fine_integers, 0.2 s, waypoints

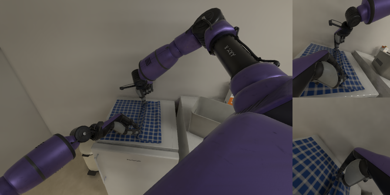R 853 -618 56, -11 -18 -98, 80 -60 2, 0, tips 27 68 217, 29 93 218, 11 79 110, -17 75 98, -38 73 89. L 614 -371 55, -53 -66 -53, -78 63 0, 0, tips 27 -76 214, 28 -101 219, 12 -79 109, -18 -75 98, -39 -73 89. Head -38 34. Camera 113 -54 727, 65 -51 -57, -61 -79 1
85292,-61828,5611,27035,13377,-2755,0,2707,6796,21671,2900,9255,21763,1144,7862,11002,-1746,7521,9821,-3850,7277,8929,61362,-37123,5521,9384,-19645,5239,0,2744,-7637,21400,2814,-10125,21914,1167,-7863,10916,-1773,-7523,9787,-3901,-7343,8909,-6615,5929

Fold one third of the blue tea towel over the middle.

84747,-62389,6380,27030,13386,-2742,0,2933,9636,20586,3353,6879,20702,1133,7891,11023,-1767,7573,9783,-3766,7248,9005,60807,-37701,6342,9347,-19814,5120,0,2967,-9518,20629,3315,-7145,20714,1158,-7863,10903,-1838,-7523,9799,-3768,-7346,8884,-6611,5900
